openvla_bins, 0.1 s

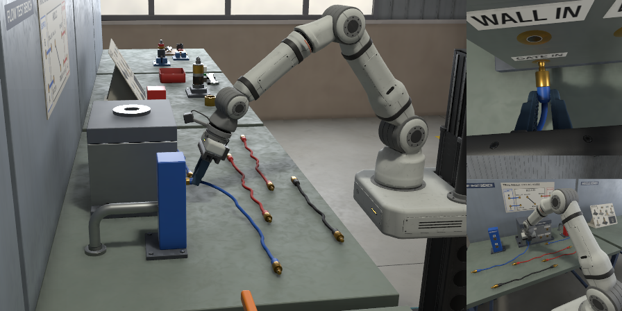R -98 62 1617, -42 88 22, -16 -31 94, 15. Camera 630, 1 -95 -31

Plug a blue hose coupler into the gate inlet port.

125 127 127 128 128 128 0
